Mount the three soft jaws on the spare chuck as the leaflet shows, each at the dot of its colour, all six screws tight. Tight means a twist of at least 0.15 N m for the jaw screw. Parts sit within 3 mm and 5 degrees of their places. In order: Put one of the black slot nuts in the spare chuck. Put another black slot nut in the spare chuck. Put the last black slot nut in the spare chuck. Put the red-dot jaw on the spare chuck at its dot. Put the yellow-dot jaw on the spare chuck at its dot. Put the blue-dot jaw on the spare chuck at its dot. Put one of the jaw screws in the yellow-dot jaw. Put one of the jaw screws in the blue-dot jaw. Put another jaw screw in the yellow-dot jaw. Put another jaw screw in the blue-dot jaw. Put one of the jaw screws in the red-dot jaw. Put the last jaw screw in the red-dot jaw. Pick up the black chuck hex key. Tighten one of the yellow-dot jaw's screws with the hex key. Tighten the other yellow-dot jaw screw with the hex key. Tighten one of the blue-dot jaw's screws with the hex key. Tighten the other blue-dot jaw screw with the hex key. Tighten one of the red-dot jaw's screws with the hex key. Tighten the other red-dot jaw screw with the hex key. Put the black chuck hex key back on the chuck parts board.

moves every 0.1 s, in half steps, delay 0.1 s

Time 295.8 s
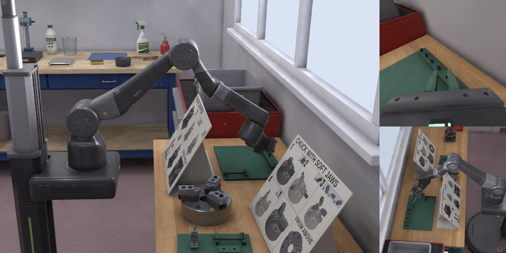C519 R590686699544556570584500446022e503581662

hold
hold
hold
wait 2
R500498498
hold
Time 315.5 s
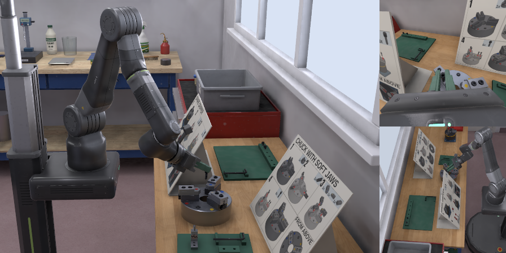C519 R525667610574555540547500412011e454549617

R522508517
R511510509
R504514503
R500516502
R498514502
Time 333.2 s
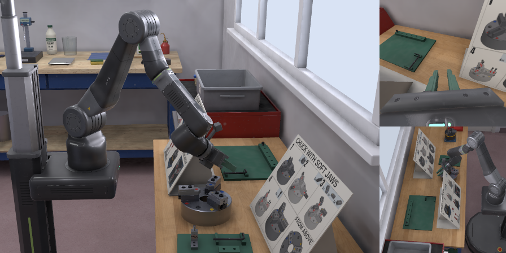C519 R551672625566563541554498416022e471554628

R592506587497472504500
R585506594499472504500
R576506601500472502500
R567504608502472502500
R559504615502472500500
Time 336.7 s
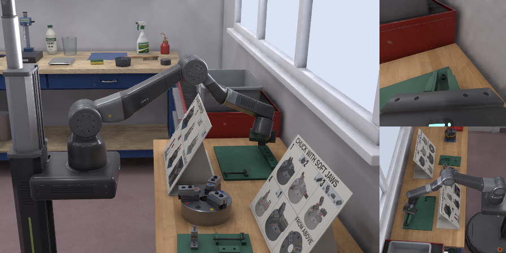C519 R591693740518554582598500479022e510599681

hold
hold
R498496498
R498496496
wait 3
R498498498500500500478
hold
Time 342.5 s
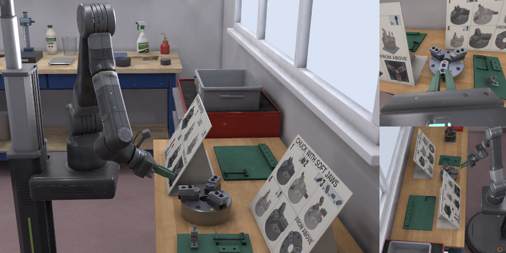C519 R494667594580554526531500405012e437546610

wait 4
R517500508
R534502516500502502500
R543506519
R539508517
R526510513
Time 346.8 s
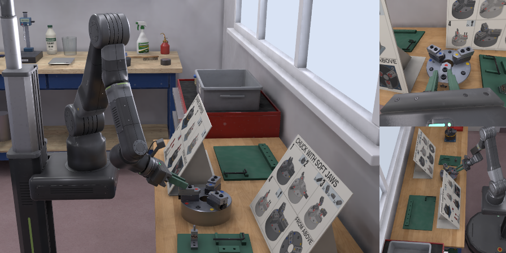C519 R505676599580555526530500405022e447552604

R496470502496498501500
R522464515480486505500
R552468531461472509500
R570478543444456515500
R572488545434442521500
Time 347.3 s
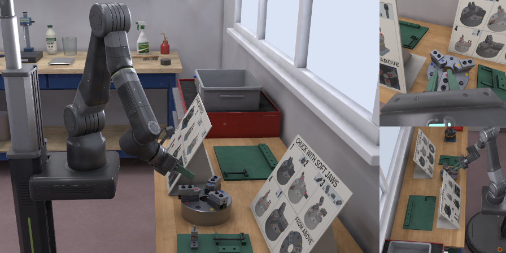C519 R513669604570567525549479416022e448544621

R568492542434434523500
R561494538439430524500
R556496539445426525500
R552496540449422527500
R546496542457416528500
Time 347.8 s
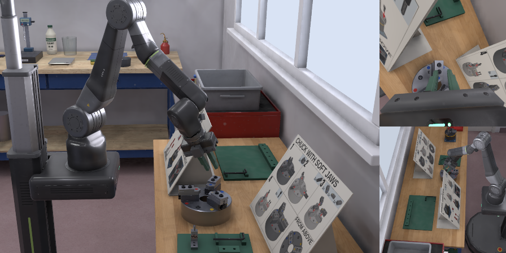C519 R530668614536592518593467484022e458544640

R542494545463412529500
R540492547472410532500
R537492550478410535500
R533492554487410536500
R530490561495410537500
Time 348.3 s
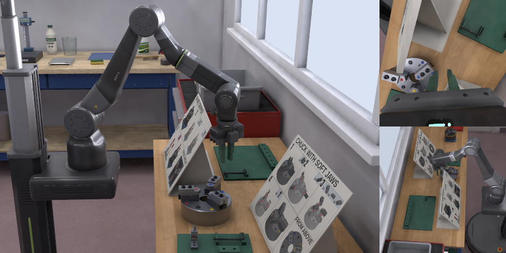C519 R542666627494600508575499566022e475552649

R527488567503410540500
R526488575511410541500
R527490587520414544500
R527498597522422544500
R530528603516450528500
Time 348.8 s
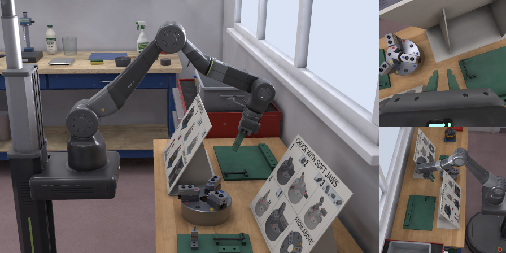C519 R549663646458591498508506599022e491565659

R531562599507480511500
R524594574
R514612547
R507602521502502500500
R501578508
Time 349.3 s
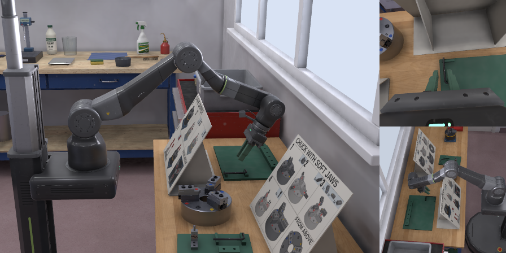C519 R556687666449586495492501600022e506588673

R498542502
hold
hold
hold
hold
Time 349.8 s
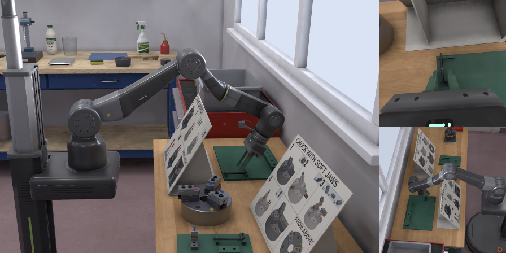C519 R556692666450586496492500600022e508591673

hold
R498498498
R498498496
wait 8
R490510499
R482520498500502500500
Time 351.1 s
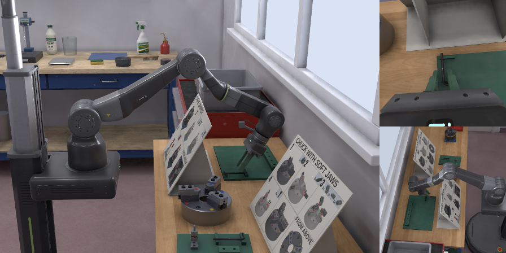C519 R556693666450586496492500600022e508591673

R482524498
R486522498
R488518498
R490510499
R494504499
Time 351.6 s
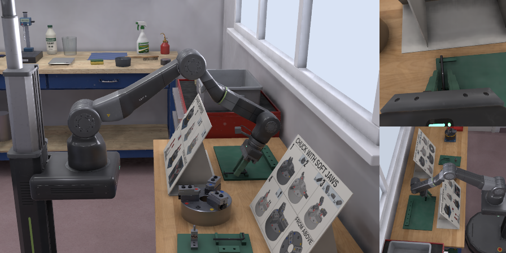C519 R553698666450586497493500600022e508591673

hold
hold
hold
R500498500500500498478
hold
hold
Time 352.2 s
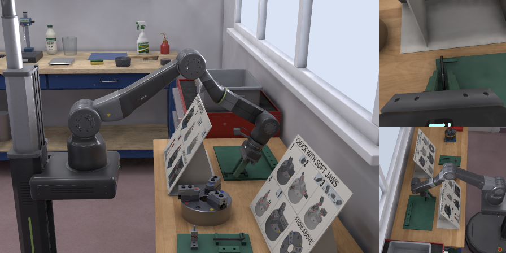C519 R552699666450587496493500600022e508591673

hold
hold
hold
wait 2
R498486498
R497470494
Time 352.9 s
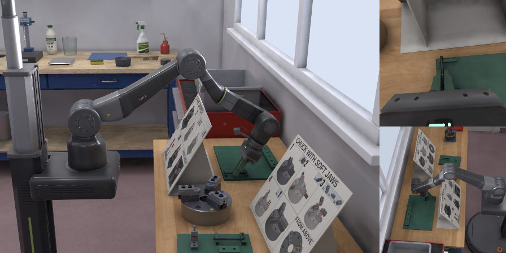C519 R552698665450587496493500600006e507591673

R502458469505496491500
R508452438512492482500
R512450406518490469500
R515456385523486457500
R514458377523482447500
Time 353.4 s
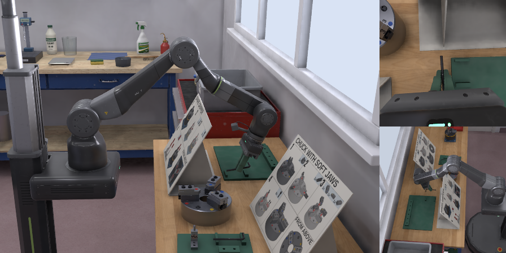C519 R555687647471595505484490598006e499575659

R513458379523478441500
R501456383522476437500
R489454384520478435500
R476454392516480437500
R465456404513480442500
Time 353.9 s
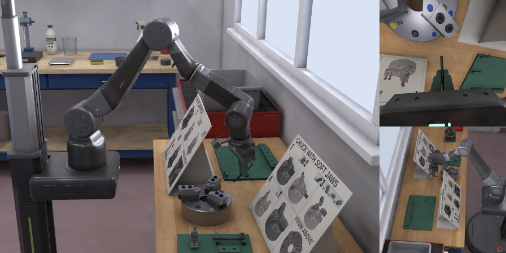C519 R554675615525594523458489590006e479557637

R454458413509482446500
R447458418507484449500
R439458417506486451500
R435462416506488453500
R442478429504490465500
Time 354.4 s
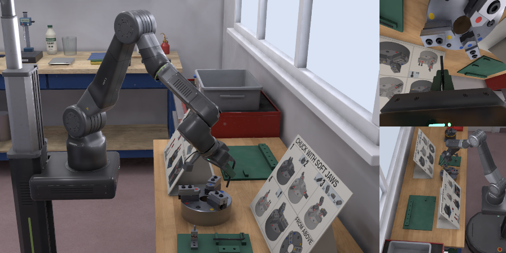C519 R539664592561571534445507583006e461552618

R457494449502494482500
R479500477
R493500495500500498500
hold
hold
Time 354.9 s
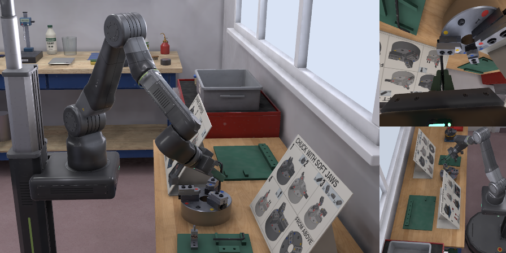C519 R533664585566566536444511582006e458553612

hold
hold
R499498504
hold
R499498504
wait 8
R502502504
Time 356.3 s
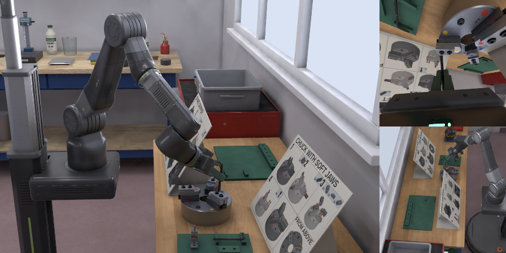C519 R533664585566566536444511582006e458553612

R507506505
R509510507
R505510505
R501508504
R498506502
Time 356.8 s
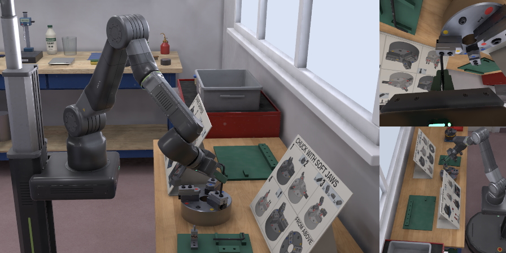C519 R535666586566566536444511582006e460554612

R498504500
R498502500
R499500504
R501500506
R501500506
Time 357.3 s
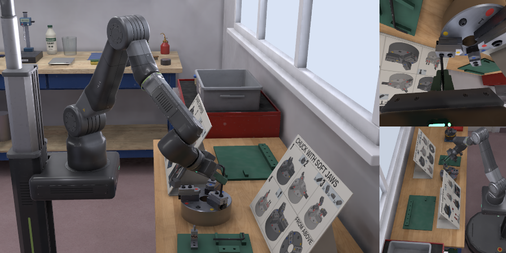C519 R535667586566566536444511582006e460555611

R501500506
R499498504504500498500
R496498502507498495500
R496498499511498494500
R498498496515500494500
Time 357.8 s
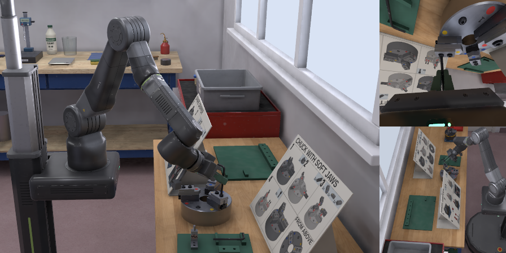C519 R535667586568562540444509582006e460556609

R498498496515500494500
R494496497513500492500
R494496497511500493500
R496500499509500495500
R498500498510500497500
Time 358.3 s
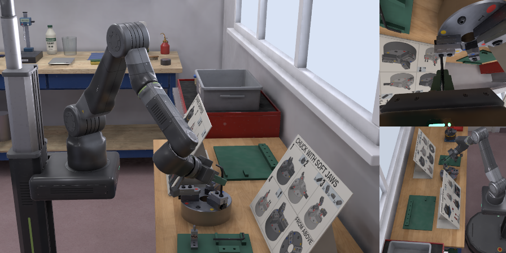C519 R535667585571553547444502583006e461560603

R498500498508500497500
hold
R498500500
hold
hold
R498498502500500500524
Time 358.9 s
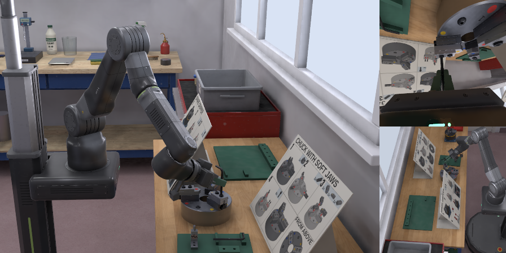C519 R534668584572550548444500583006e461561602

hold
hold
hold
hold
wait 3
R487496496500500500540
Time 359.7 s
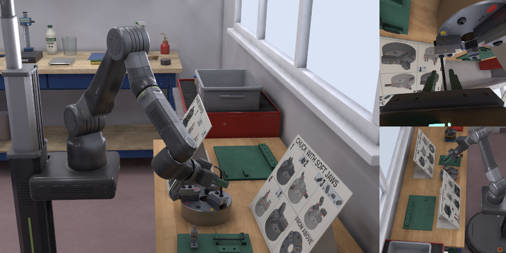C519 R534668584572550548444500583030e461561602

R476494489
R467486480
R463478477498498498500
R468474484484492500500
R477474495468484502500
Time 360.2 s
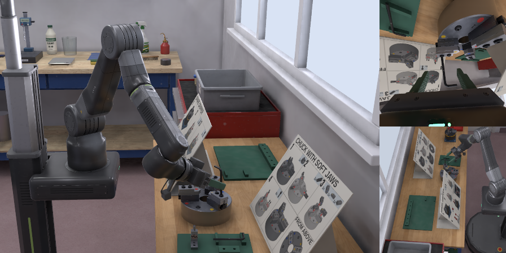C519 R527664579571552548442504581070e456558602

R484482502446468505500
R486492500431456509500
R485496496427446512500
R483498496429440513500
R481498494434434517500
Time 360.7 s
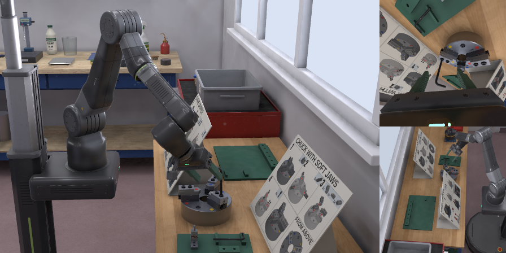C519 R522661579547582533414535538070e455550616

R481496496438430522500
R481496494443428526500
R479494495449426529500
R477492495458426532500
R477490497466434533500
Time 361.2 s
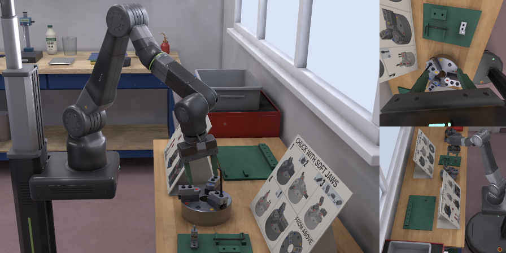C519 R518660577514599510407517467070e458547625

R484492498481460521500
R492496501493486507500
hold
hold
R514500526
